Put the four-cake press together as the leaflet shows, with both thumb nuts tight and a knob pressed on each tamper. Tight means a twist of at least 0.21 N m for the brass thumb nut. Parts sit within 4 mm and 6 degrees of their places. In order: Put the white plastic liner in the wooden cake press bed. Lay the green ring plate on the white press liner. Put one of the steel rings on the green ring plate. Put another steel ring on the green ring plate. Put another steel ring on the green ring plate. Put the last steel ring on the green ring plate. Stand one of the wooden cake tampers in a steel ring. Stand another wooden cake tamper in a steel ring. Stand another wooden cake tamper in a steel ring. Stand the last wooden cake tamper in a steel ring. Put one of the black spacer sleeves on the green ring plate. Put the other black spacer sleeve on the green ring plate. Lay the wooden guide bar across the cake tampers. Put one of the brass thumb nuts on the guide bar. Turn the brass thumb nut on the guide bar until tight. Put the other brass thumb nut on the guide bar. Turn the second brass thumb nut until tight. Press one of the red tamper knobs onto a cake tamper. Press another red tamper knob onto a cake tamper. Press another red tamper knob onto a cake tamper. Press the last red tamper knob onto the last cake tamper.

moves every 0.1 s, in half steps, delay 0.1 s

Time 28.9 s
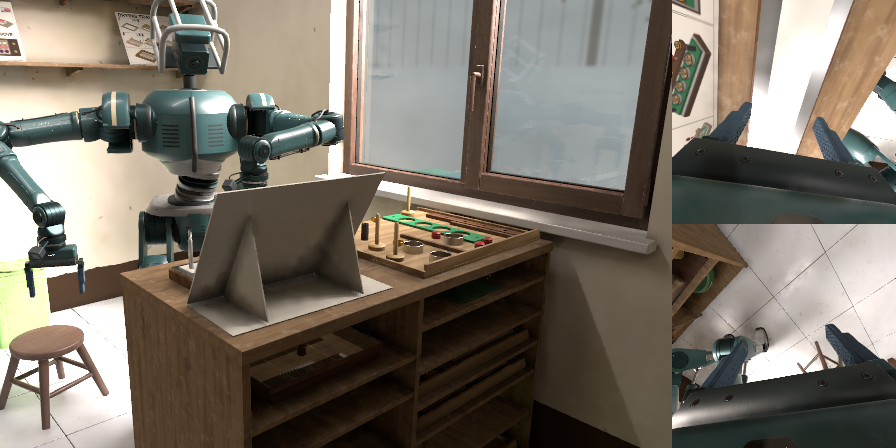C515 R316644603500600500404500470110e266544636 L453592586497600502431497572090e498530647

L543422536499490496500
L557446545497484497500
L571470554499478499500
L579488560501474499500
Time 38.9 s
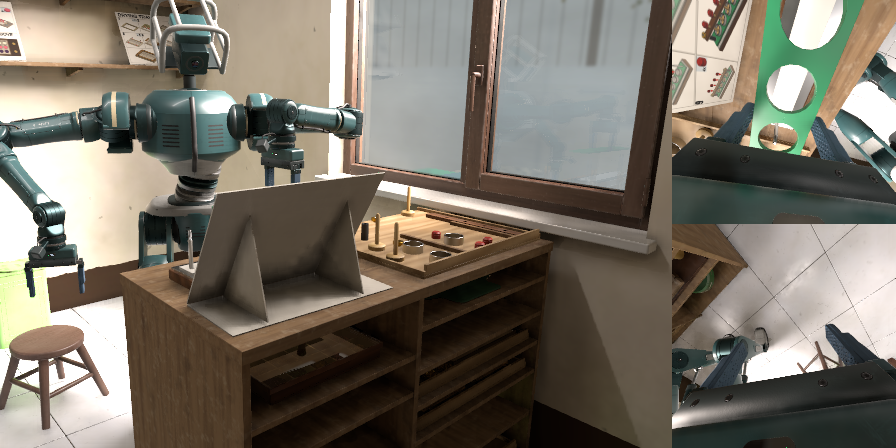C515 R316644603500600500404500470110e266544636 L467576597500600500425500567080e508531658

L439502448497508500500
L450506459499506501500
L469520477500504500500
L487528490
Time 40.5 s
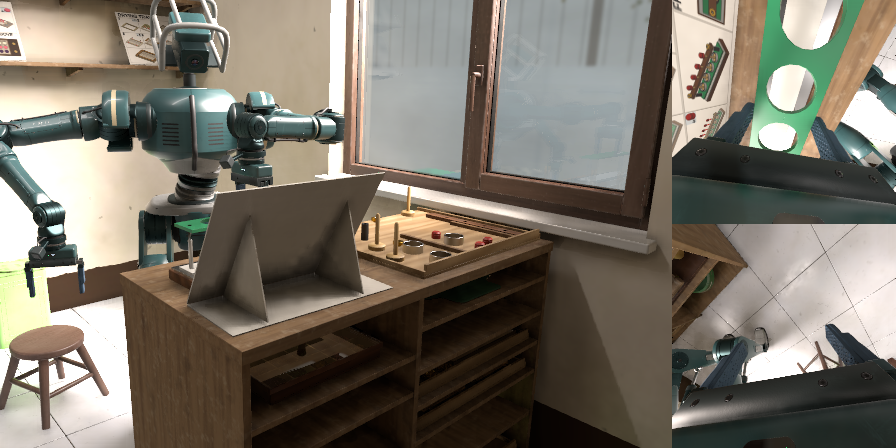C515 R316644603500600500404500470110e266544636 L451584585500600500430500572080e496533645

hold
L500502500499502501500
L501504501
L501508501
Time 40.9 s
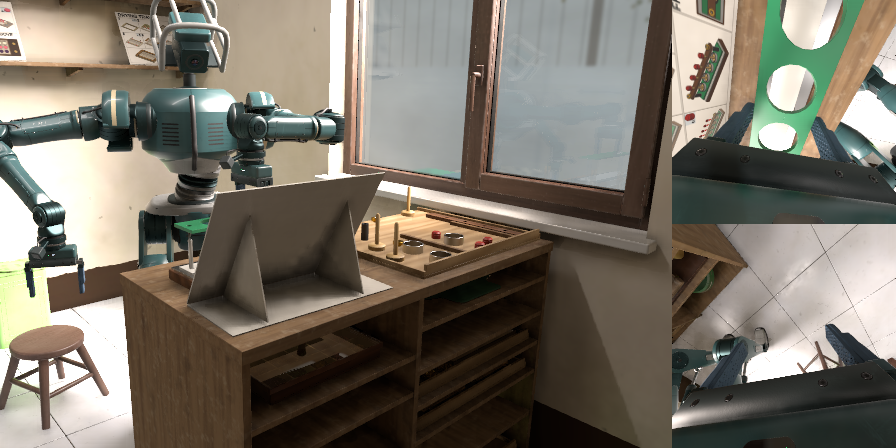C515 R316644603500600500404500470110e266544636 L451584585499600499431500572080e497534646

L500510503
L499514501
L497514500
L497514500
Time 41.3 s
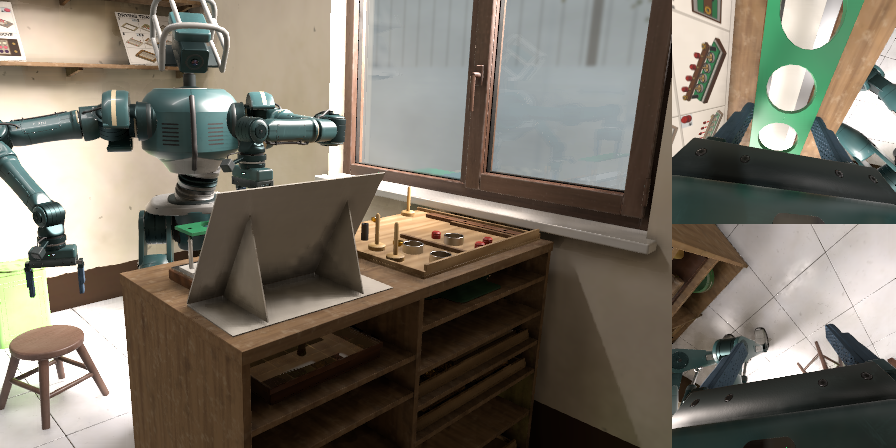C515 R316644603500600500404500470110e266544636 L451587585499600499431500572080e497535646

L500512500
L500510500
L500508500
hold
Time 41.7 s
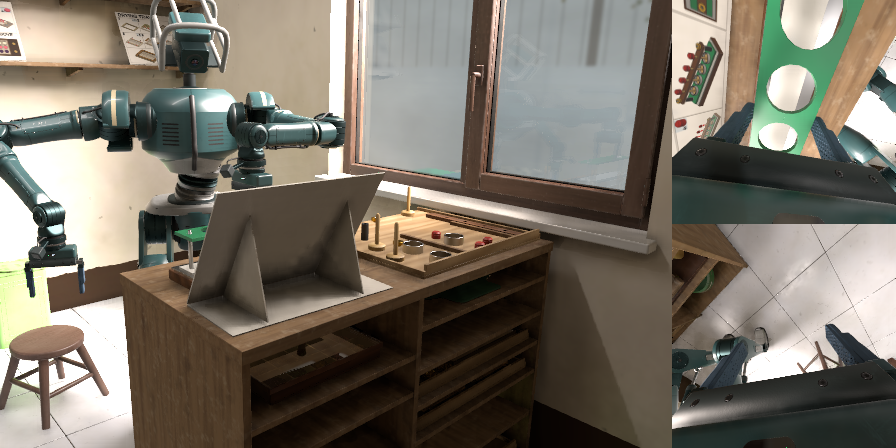C515 R316644603500600500404500470110e266544636 L451590585499600499431500572080e497536646

hold
hold
L501498499
L503498497501500499500
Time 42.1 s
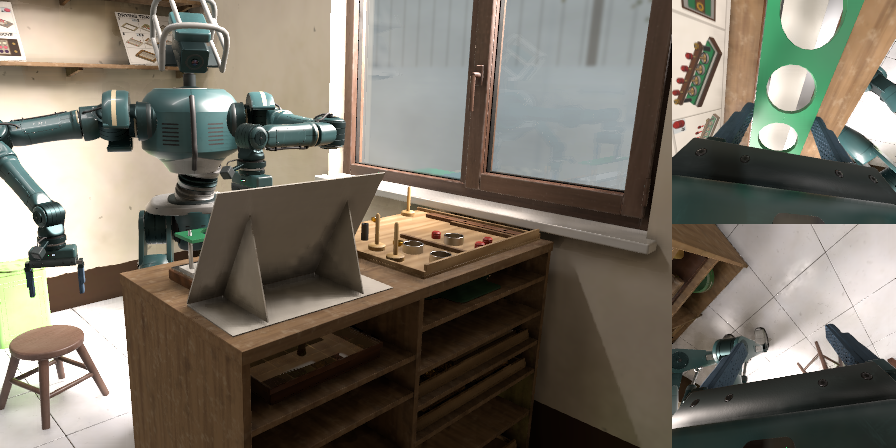C515 R316644603500600500404500470110e266544636 L451590585499600499431500572080e497536646

L503500497
L501502499
L501504499
L501506499
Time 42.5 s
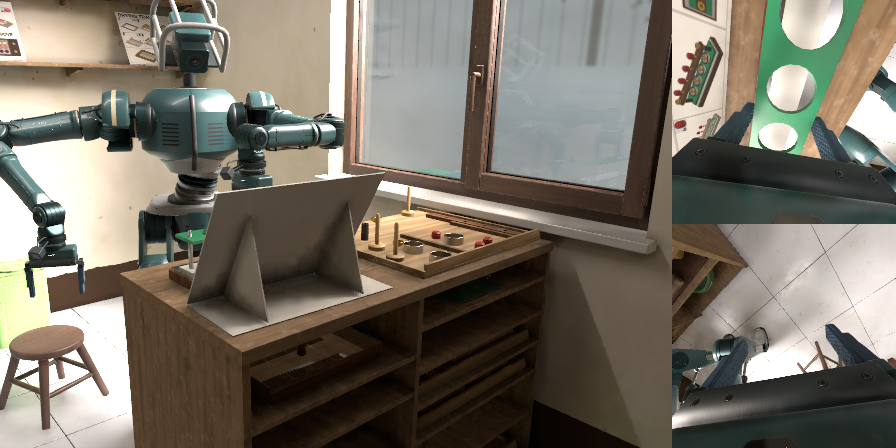C515 R316644603500600500404500470110e266544636 L451590585500600500431500572080e496536645

L501508499
L501510499
hold
hold
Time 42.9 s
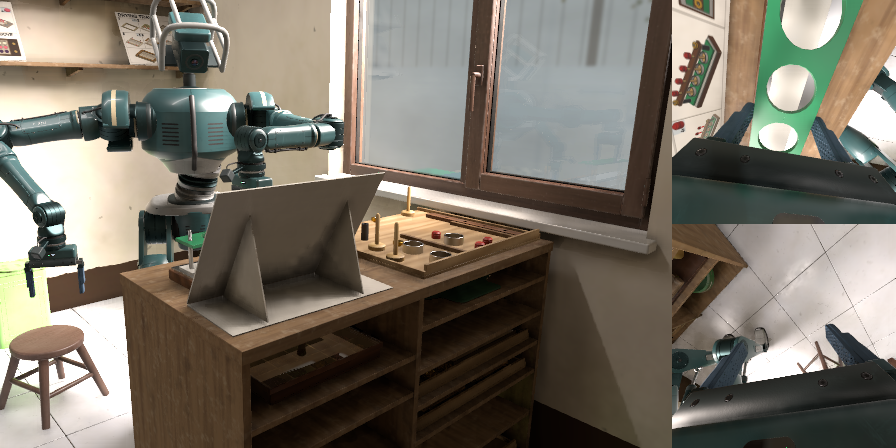C515 R316644603500600500404500470110e266544636 L451591585501600501431500572080e496537645

hold
L500500500
L499500501
hold
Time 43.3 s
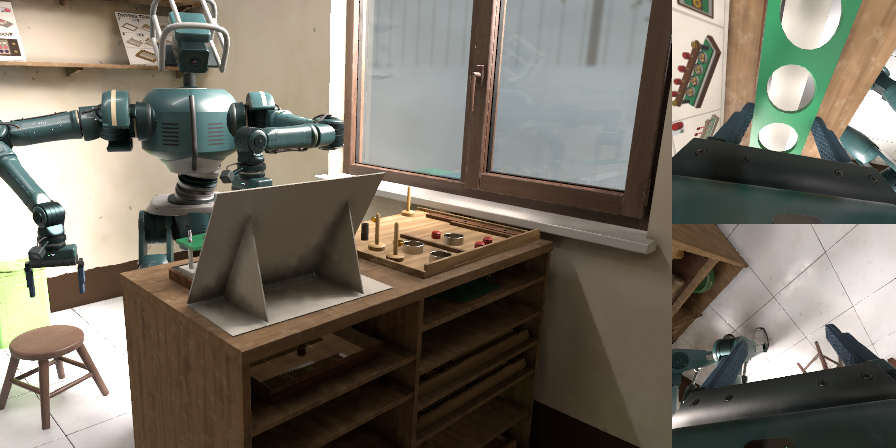C515 R316644603500600500404500470110e266544636 L451592585501600500431500572080e496537645

hold
hold
L500500500499500501500
hold
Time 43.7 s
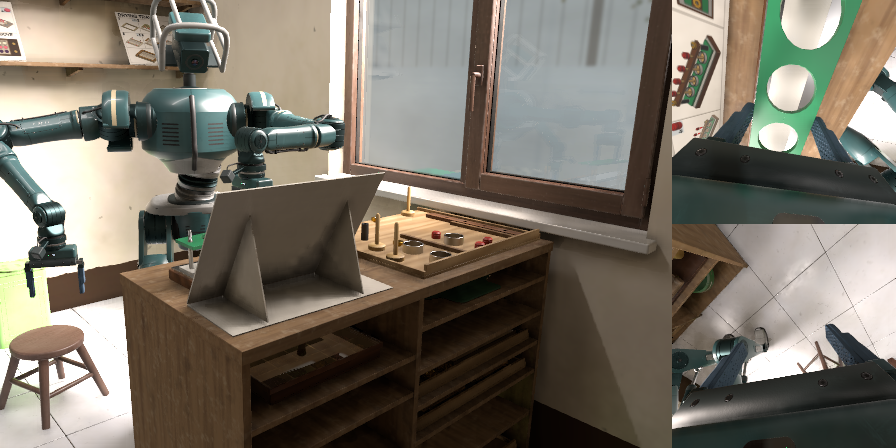C515 R316644603500600500404500470110e266544636 L451592585500600500431500572080e496537646

hold
L499502501
L499506501
L500512500499500501500
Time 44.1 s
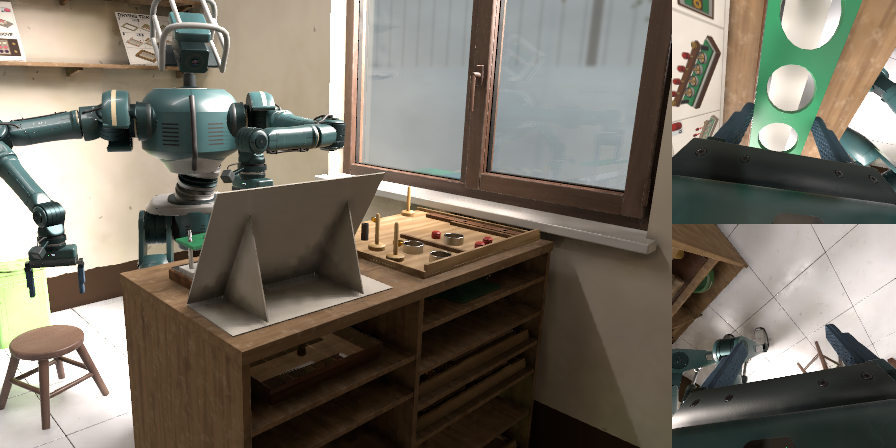C515 R316644603500600500404500470110e266544636 L451592585500600499431500572080e497538646

L499518499
L499520501497500503500
L499518501
L500516500
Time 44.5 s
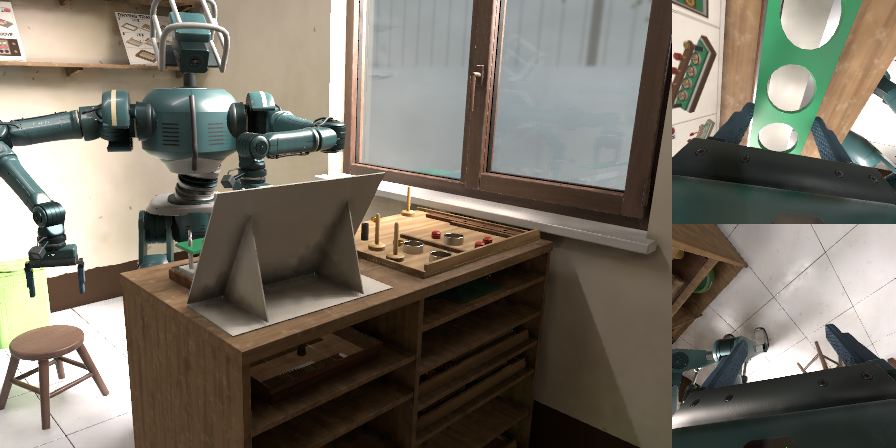C515 R316644603500600500404500470110e266544636 L451596585498600498430500572080e497540647

L500516500
L500516500
L500516500
L500518500
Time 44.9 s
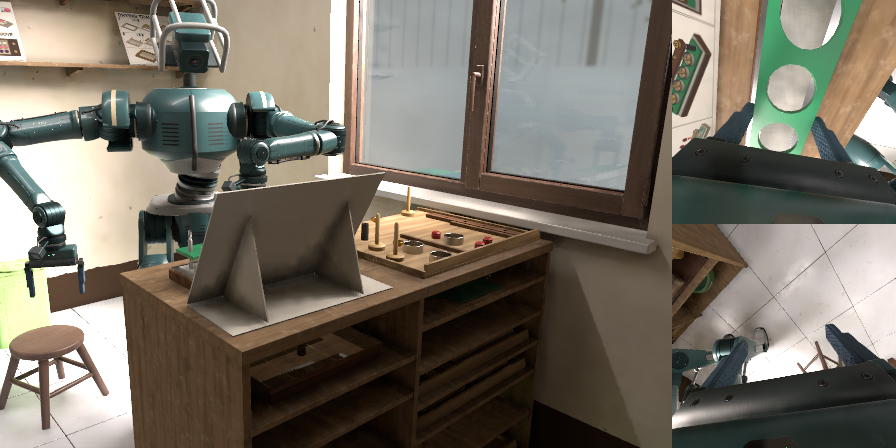C515 R316644603500600500404500470110e266544636 L451599585498600498430500572080e497541647

L500520500
L500520500
L500518500
L500516500
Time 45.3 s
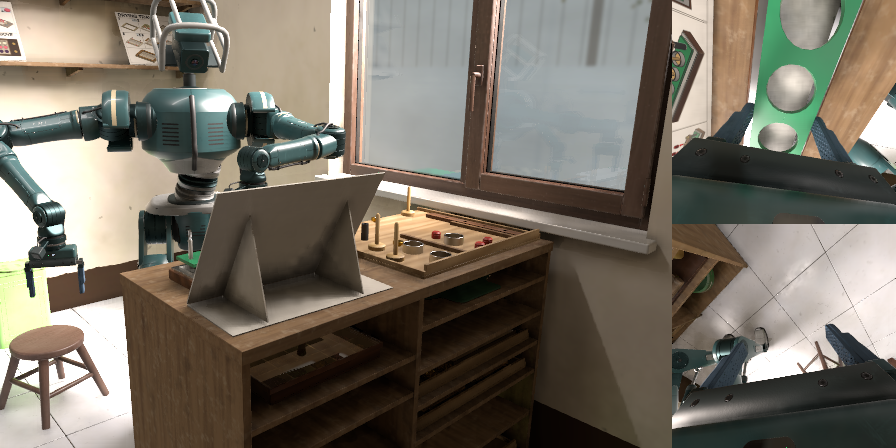C515 R316644603500600500404500470110e266544636 L451604585498600498431500572080e497543647

L500514500
L500510500
L500506500
hold
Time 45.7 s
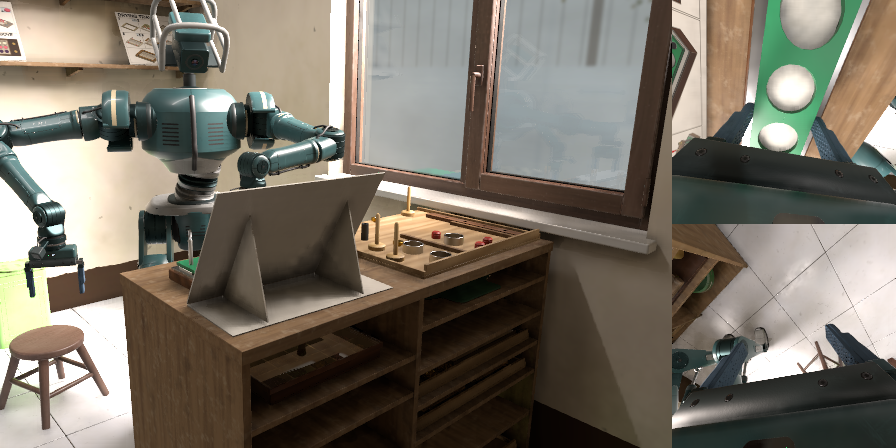C515 R316644603500600500404500470110e266544636 L451607585498600498431500572080e497545647

hold
L501500501500500500514
L501500501500500500510
hold
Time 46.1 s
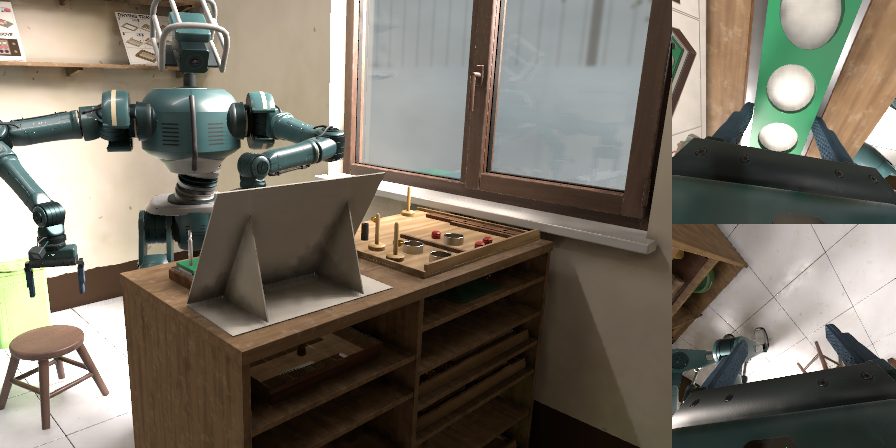C515 R316644603500600500404500470110e266544636 L451607585498600497431501572086e497545647

hold
hold
hold
Re497508506 L500486500e501502499
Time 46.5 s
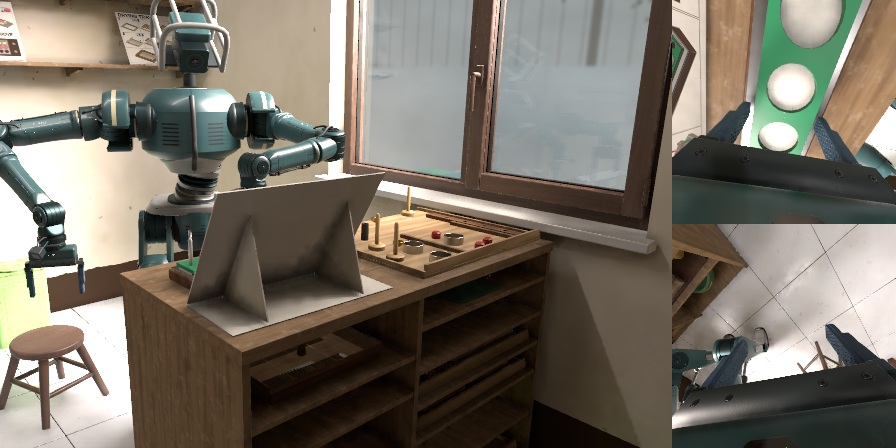C515 R316644603500600500404500470110e266544636 L451607585498600497431501572090e497545647

L500468500500500500503
L500450500
L500436503501500499493
L508428520
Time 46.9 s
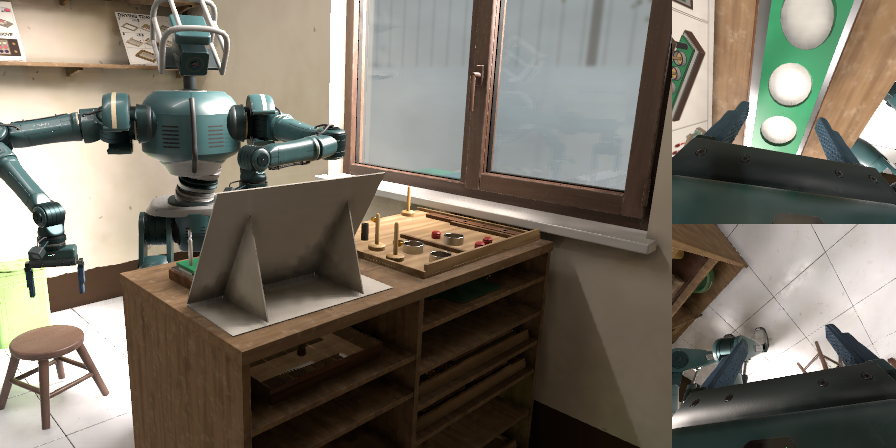C515 R316644603500600500404500470110e265544637 L451599585498600497431501572093e497541647

L518420539504498499493
L530428554504498499494
L535444563503498497495
L544468574
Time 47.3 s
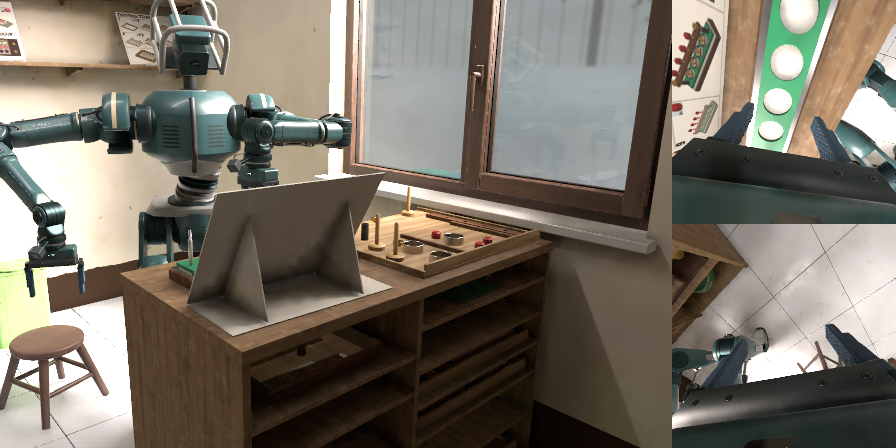C515 R316644603500600500404500470110e265545637 L456584594499600499430500571077e505535654

L552486583
L556498585503500500500
L555502586503500500496
L553502587
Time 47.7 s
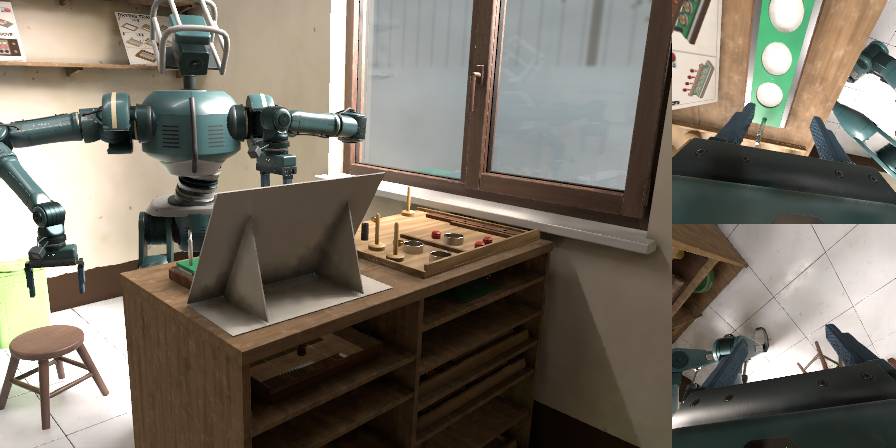C515 R316644603500600500404500470110e266545637 L466581612500600500430500571074e516535672

L553500590
L552502589
L549502586501498501496
L546502586
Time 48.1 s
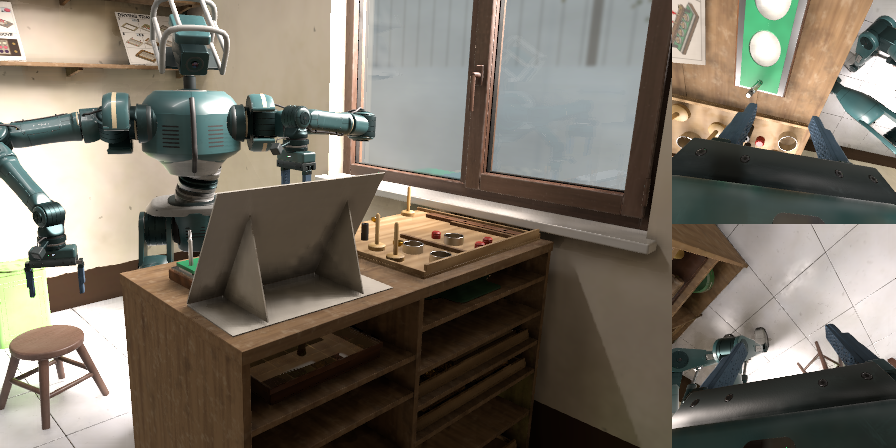C515 R316644603500600500404500470110e265545637 L477581631500600500429500571070e522535695

L545506587
L542518584501500499500
L539532576
L533552563
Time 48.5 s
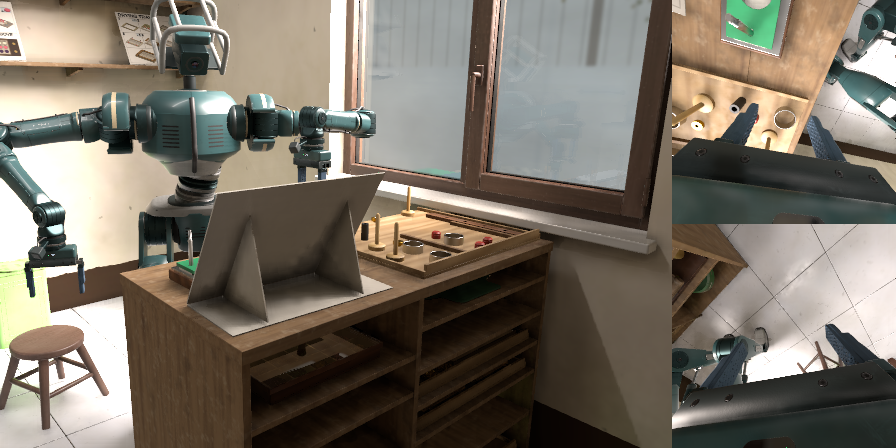C515 R316644603500600500404500470110e265545637 L486582647500600500429500570069e522535713

L526566547500500500503
L518568533
L514562523500500500496
L510550516e494506514
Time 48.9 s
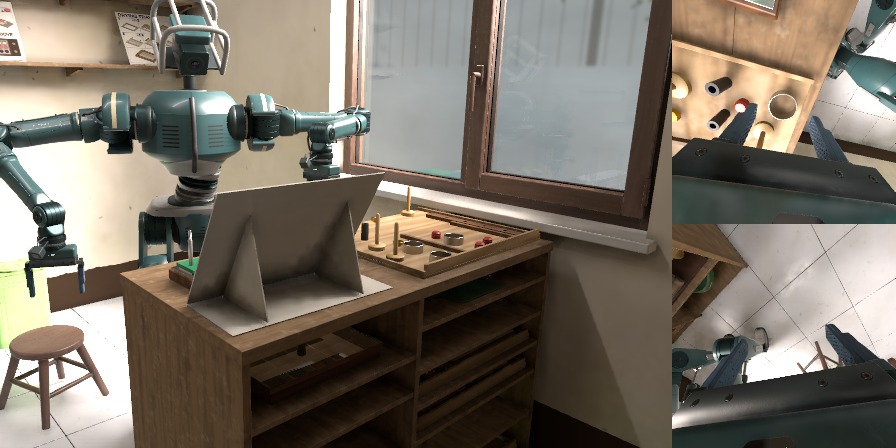C515 R316644603500600500404500470110e265545637 L491595658500600500429500570072e518534729

L508536511
L504518507
hold
hold
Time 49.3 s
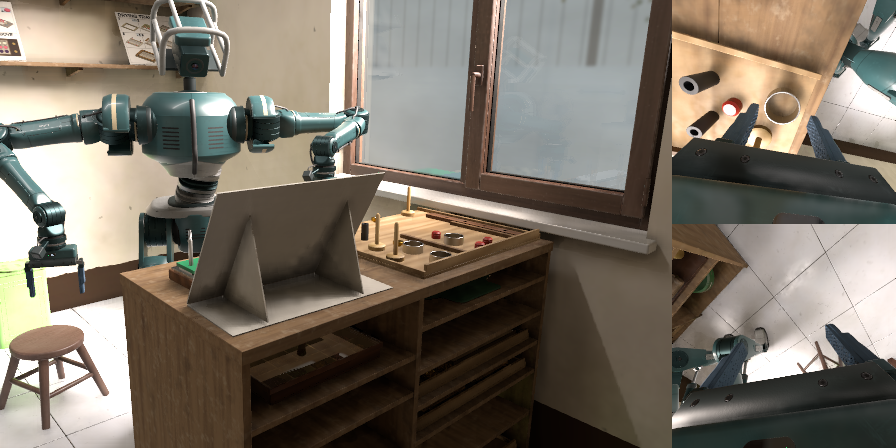C515 R316644603500600500405500470110e265545637 L493604661500600500429500570068e517534731

hold
L500512500500498500503
L500526500
L503534500501500499496
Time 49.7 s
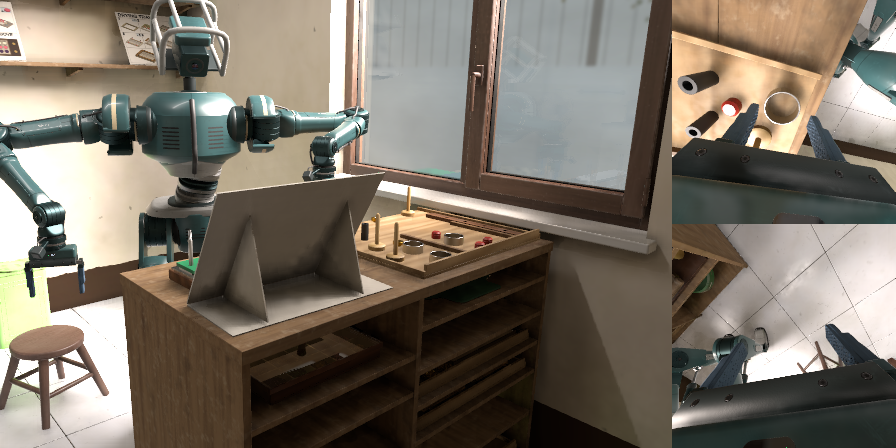C515 R316644603500600500404500470110e265545637 L493605661500600500428500570071e517535731

L504536499
L503530500500500500500
L501522499
hold
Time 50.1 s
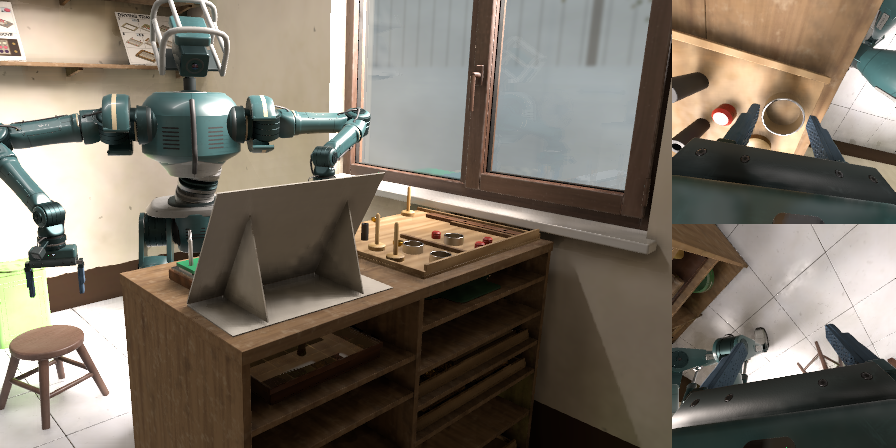C515 R316644603500600500404500470110e265545637 L494612661500600500428500570066e518535729

L500504500
L500500500
L500500500500500500496
hold
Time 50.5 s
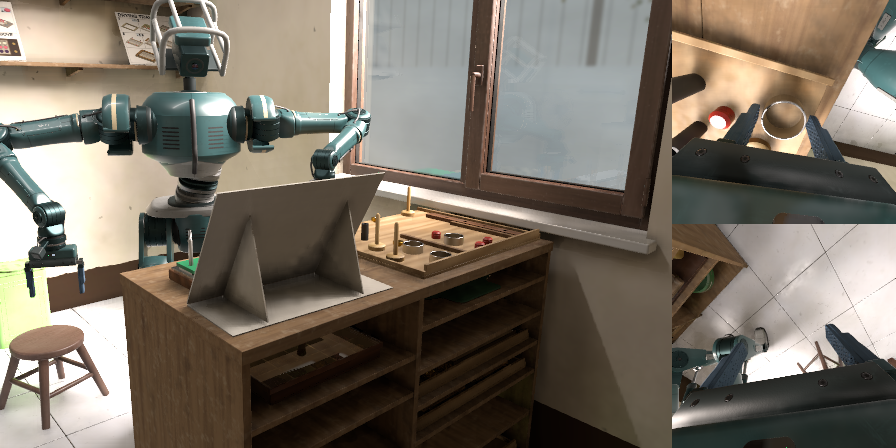C515 R316644603500600500404500470110e265545637 L494613661500600500429500570066e518535728

L500500500500500500496
hold
L500500500500500500496
hold
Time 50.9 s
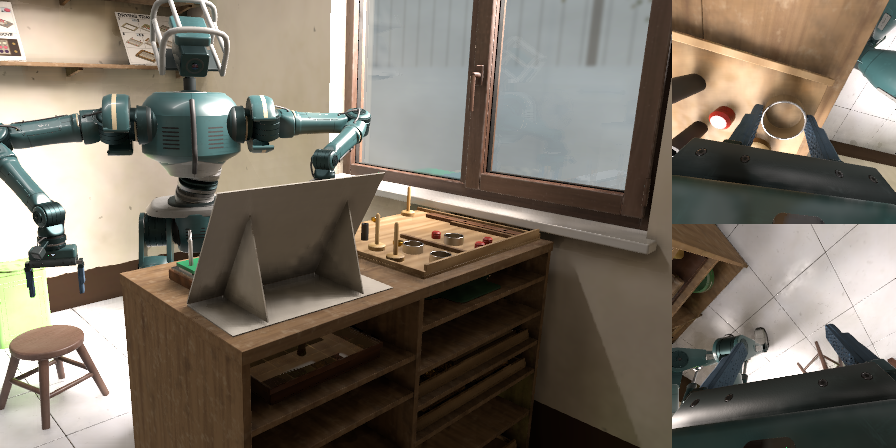C515 R316644603500600500404500470110e265545637 L494613661500600500429500570056e518535728

L500500500500500500496
hold
hold
hold
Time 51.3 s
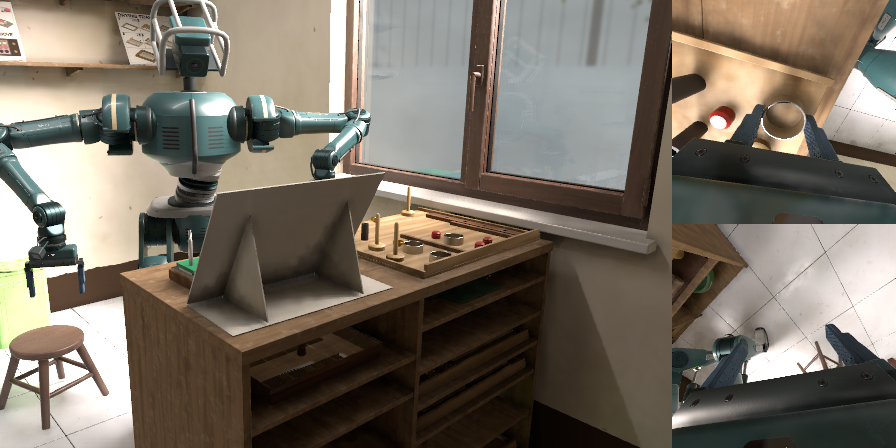C515 R316644603500600500404500470110e265545637 L494613661500600500429500570056e518535728

L500486500
L501468499
L500452497
L496442493
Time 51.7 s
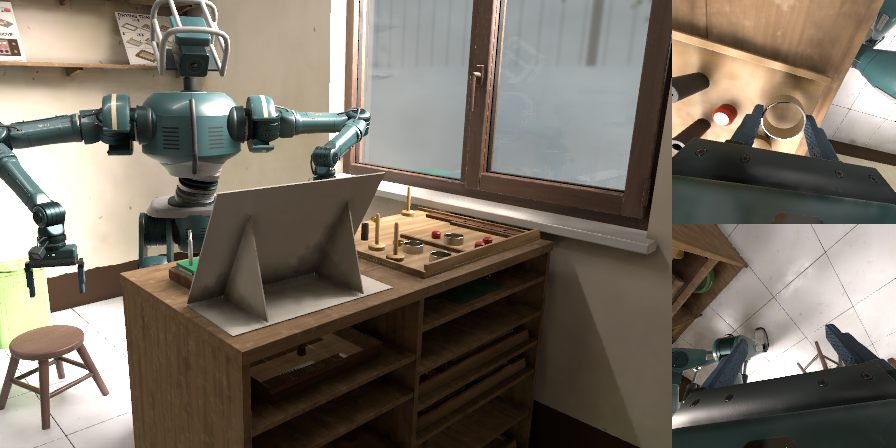C515 R316644603500600500404500470110e265545637 L494609661500600500428500570056e518535730

L482448478
L465460458
L452476438e522512410
L444486427500502500500
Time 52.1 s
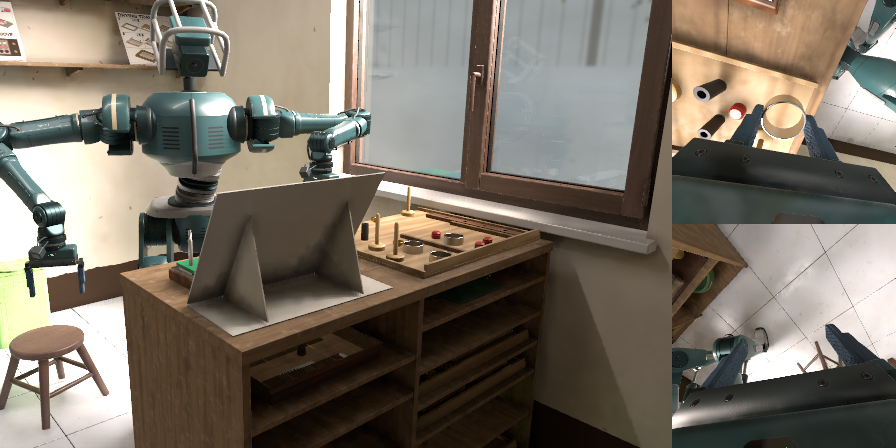C515 R316644603500600500404500470110e265545637 L490599656500600500429500570056e519536725

L439492425e511510381
L438494427
L438494424499502501500
L438496418e483506384
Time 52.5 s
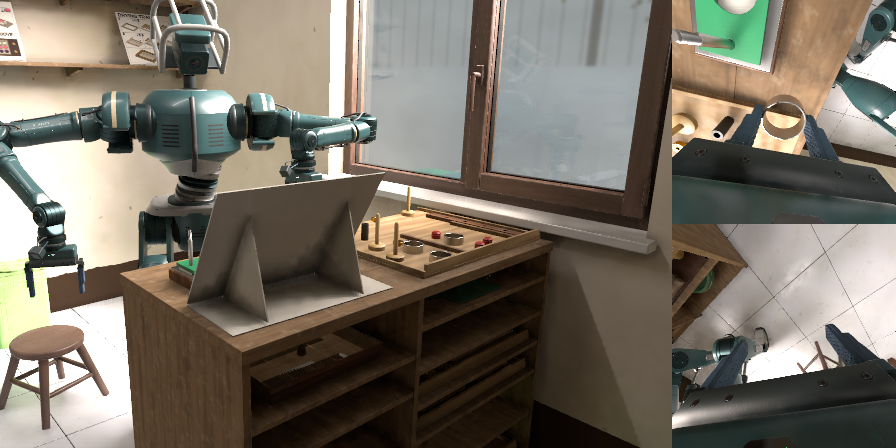C515 R316644603500600500404500470110e266544637 L476597638501600501429500571056e522539694

L438496412
L440494414
L441494415
L445496417
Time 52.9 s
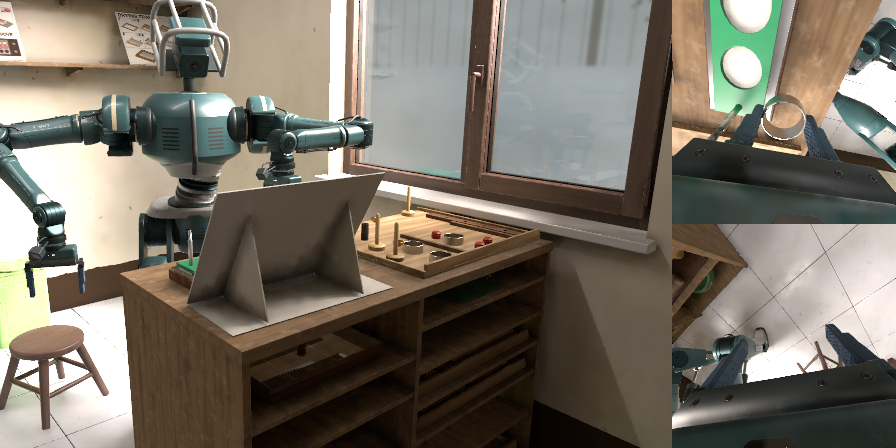C515 R316644603500600500405500470110e265545637 L464596622500600501430500571056e517540675

L449498416
L451500414
L451498414
L449498413
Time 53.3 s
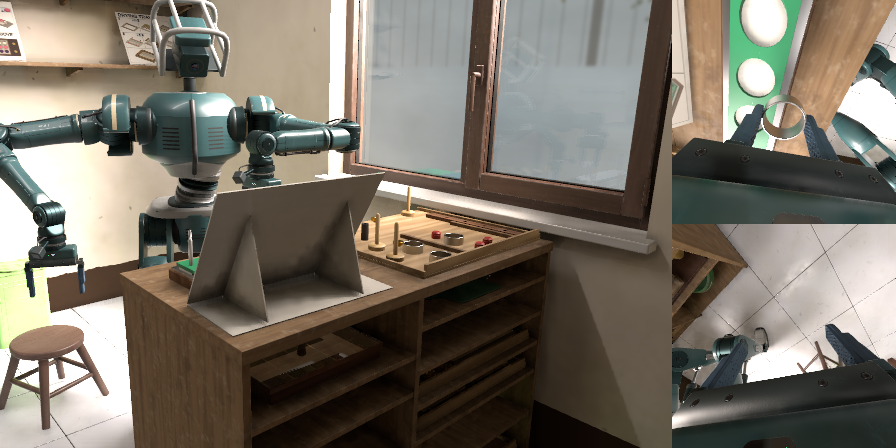C515 R316644603500600500404500470110e265545637 L452596601500600501430499571056e503540652

L449498416
L449500418
L451498417
L454498417
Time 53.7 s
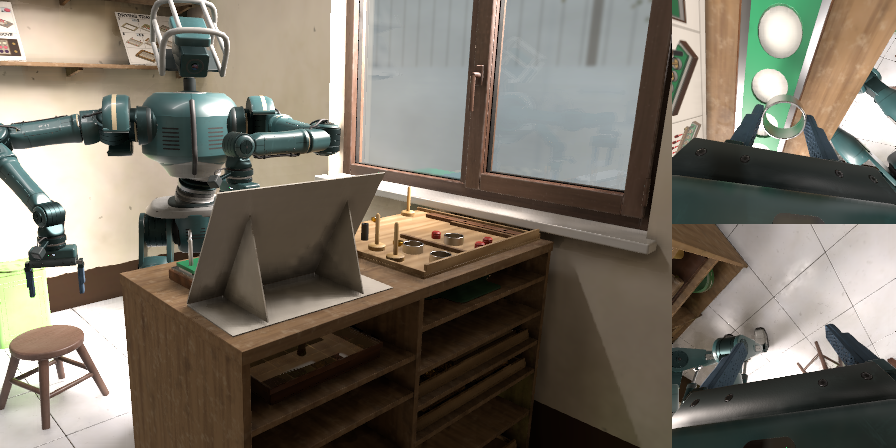C515 R316644603500600500404500470110e265545637 L442595585500600501430499571056e491540641

L459500426
L466508438
L477520459
L489530477
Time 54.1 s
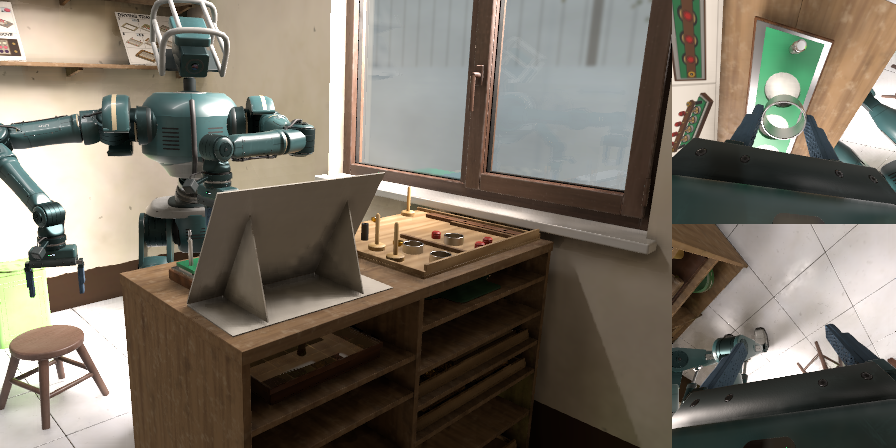C515 R316644603500600500404500470110e265545637 L432596568500600501430500571056e472541631

L499532490
L502526496
L501514499
hold
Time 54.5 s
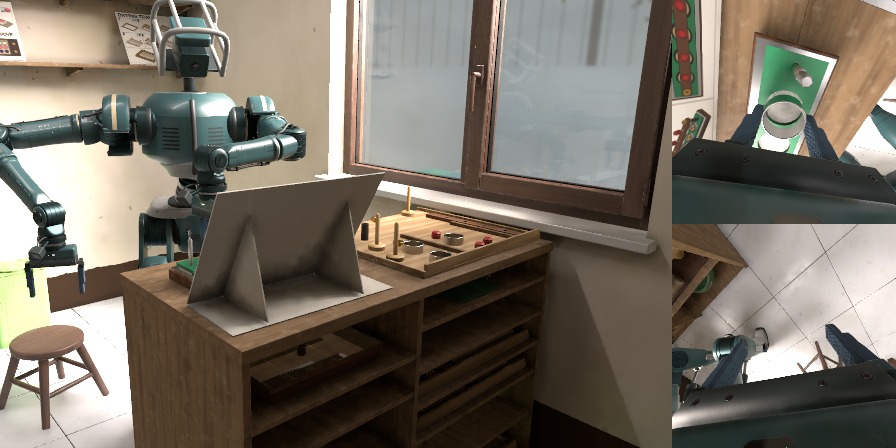C515 R316644603500600500405500470110e265545637 L431602566500600500430500571056e470543630

hold
L499502499
L497504497
L497506497
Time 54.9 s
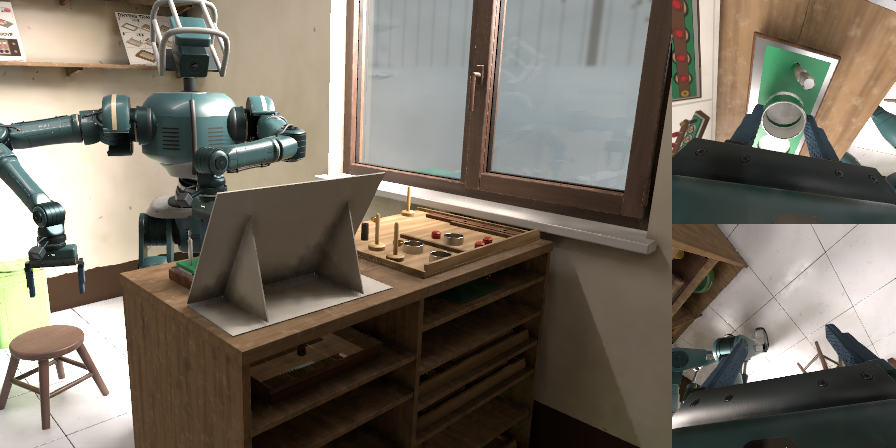C515 R316644603500600500404500470110e265545637 L431602566500600500430500571056e470544630

L499508499
L501510499
L501510499
L501510499
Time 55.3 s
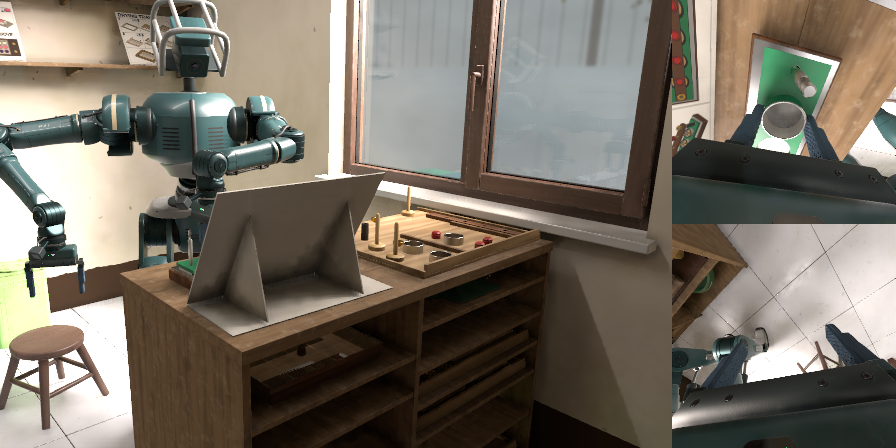C515 R316644603500600500404500470110e265545637 L431604566500600500430500571056e469544630

L501510499
hold
hold
hold
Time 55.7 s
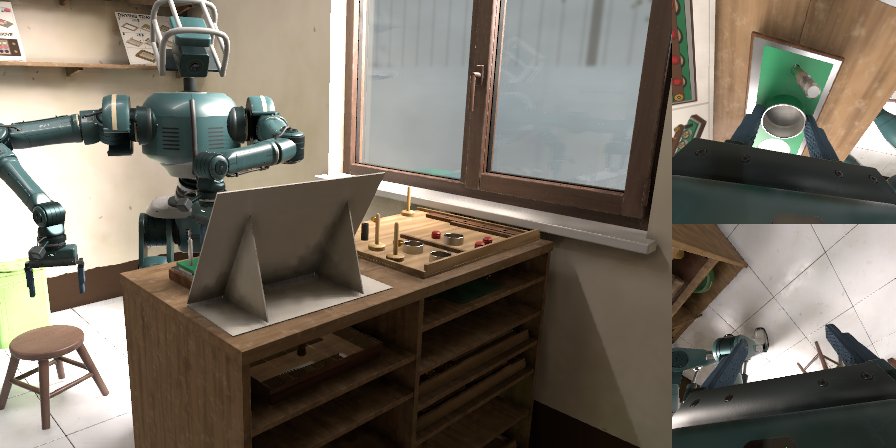C515 R316644603500600500404500470110e265545637 L431605566500600500430500571056e469545630

L500504500
L500506500
L501506501500500500506
L501508501
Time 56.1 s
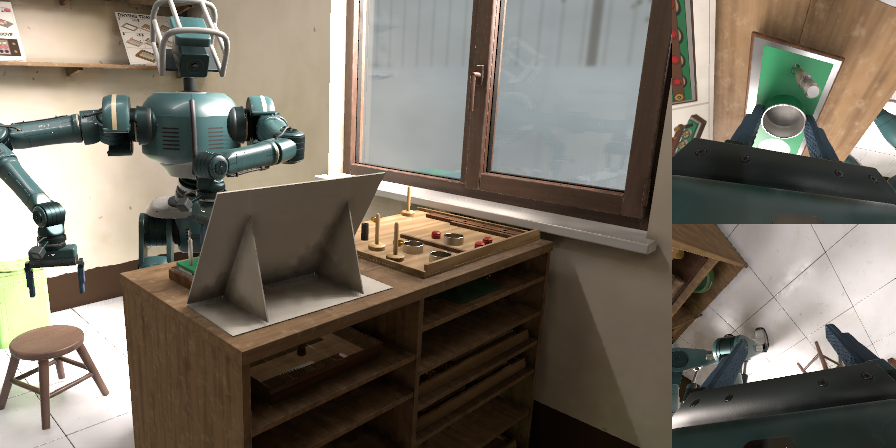C515 R316644603500600500404500470110e265545637 L431605566500600500430500571056e469545630

hold
hold
L500510500
L500510500501500499500
